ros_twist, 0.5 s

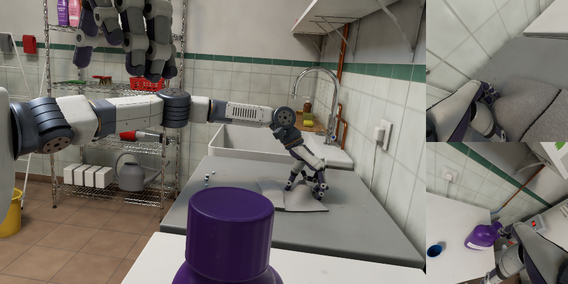R 537 72 1220, 0 0 -100, 100 0 0, 96, tips 15 -12 123, 21 106 124, 4 106 125, -13 107 122, -28 104 102. L 441 788 866, 0 -7 -100, -96 -27 2, 63, tips 6 7 123, 21 -87 125, 4 -55 125, -8 -29 68, -28 -99 105. Base. Camera 803 -118 1228, -60 76 -24, 77 63 7

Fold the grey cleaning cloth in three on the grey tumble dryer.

right_twist: {linear: {x: 0.000, y: 0.000, z: 0.000}, angular: {x: 0.00, y: 0.00, z: 0.00}}
right_gripper: {position: 0.096}
right_thumb: {thumb_x: 0.000, thumb_y: 0.000, thumb_z: 0.000}
right_index: {index_x: 0.000, index_y: 0.000, index_z: 0.000}
right_middle: {middle_x: 0.000, middle_y: 0.000, middle_z: 0.000}
right_ring: {ring_x: 0.000, ring_y: 0.000, ring_z: 0.000}
right_little: {little_x: 0.000, little_y: 0.000, little_z: 0.000}
left_twist: {linear: {x: 0.001, y: 0.001, z: 0.003}, angular: {x: 0.00, y: 0.00, z: 0.00}}
left_gripper: {position: 0.063}
left_thumb: {thumb_x: 0.000, thumb_y: 0.000, thumb_z: 0.000}
left_index: {index_x: 0.000, index_y: 0.000, index_z: 0.000}
left_middle: {middle_x: 0.000, middle_y: 0.000, middle_z: 0.000}
left_ring: {ring_x: -0.002, ring_y: -0.006, ring_z: -0.007}
left_little: {little_x: 0.000, little_y: 0.000, little_z: 0.000}
cmd_vel: {linear: {x: 0.000, y: 0.000}, angular: {z: 0.000}}
